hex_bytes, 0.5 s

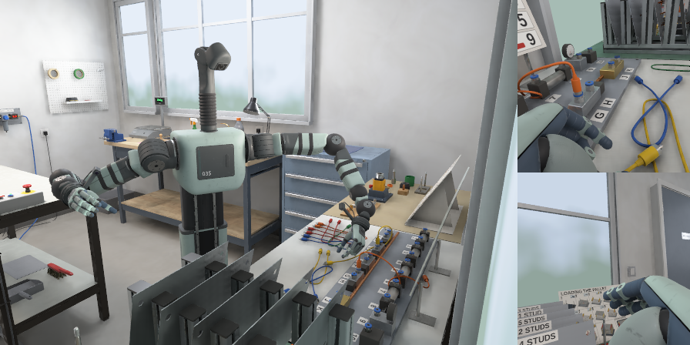R -389 310 853, 89 41 -22, -1 -45 -89, 81, tips 13 -10 103, 18 89 104, 3 90 105, -11 90 102. L 288 589 1153, -67 73 -13, -17 2 98, 16, tips 13 -19 105, 13 -60 106, 6 -36 62, -8 -34 55. Base. Camera 632, 0 25 97, 100 1 0

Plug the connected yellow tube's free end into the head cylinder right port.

7FF7FE7FB8008008000008008008008008008008008008008008008008B67C3A249B6802662E8B80C7987F980C85E7EB800800800800800800800800800
